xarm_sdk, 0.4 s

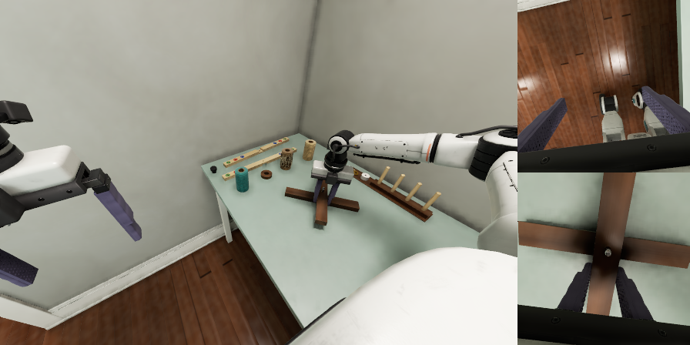R 422 -493 49, 0 0 -100, -73 -68 0, 40. L 398 130 297, 0 0 -100, 0 -100 0, 128. Base. Head -30 39. Camera 144 -43 567, 67 -39 -63, -50 -87 0
right.set_servo_cartesian([421.9, -492.7, 49.2, -180.0, -0.1, -47.2])
right.set_gripper_position(264)
left.set_servo_cartesian([398.4, 130.5, 296.6, 180.0, 0.0, 0.0])
left.set_gripper_position(850)
base.move(0.0, 0.0, 0.0)
head.move(-29.9, 39.2)

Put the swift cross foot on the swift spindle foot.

right.set_servo_cartesian([421.6, -492.7, 38.0, -180.0, -0.2, -47.2])
right.set_gripper_position(197)
left.set_servo_cartesian([398.3, 130.5, 296.7, 180.0, 0.0, 0.0])
